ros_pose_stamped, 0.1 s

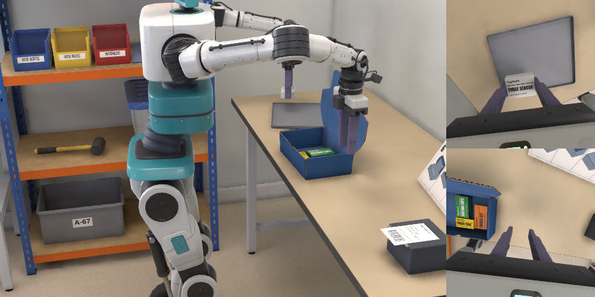R 512 -213 152, 0 0 -100, 17 -99 0, 44. L 477 512 84, 0 0 -100, -24 -97 0, 69. Base. Camera 26 -1814 857, 7 92 -40, 100 -9 -2
right_pose: {position: {x: 0.5115, y: -0.2134, z: 0.1520}, orientation: {x: -0.996, y: -0.084, z: 0.001, w: 0.000}}
right_gripper: {position: 0.0441}
left_pose: {position: {x: 0.4772, y: 0.5121, z: 0.0835}, orientation: {x: -0.992, y: 0.123, z: -0.002, w: 0.000}}
left_gripper: {position: 0.0693}
base: {forward: 0.0000, left: 0.0000, turn_left: 0.000}

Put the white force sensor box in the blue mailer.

right_pose: {position: {x: 0.5115, y: -0.2133, z: 0.1518}, orientation: {x: -0.996, y: -0.084, z: 0.001, w: 0.001}}
left_pose: {position: {x: 0.4666, y: 0.4700, z: 0.0905}, orientation: {x: -0.981, y: 0.192, z: -0.002, w: 0.000}}
left_gripper: {position: 0.0556}
